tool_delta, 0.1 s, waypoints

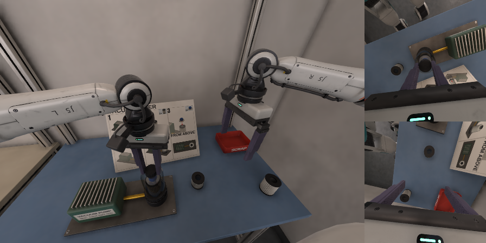R 189 306 323, 0 100 0, -27 0 96, 128. L -101 348 240, 0 100 0, -100 0 3, 39. Base. Camera 520, 0 56 83, 100 0 0

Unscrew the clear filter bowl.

R500499500500500499500 L501500499501500397490
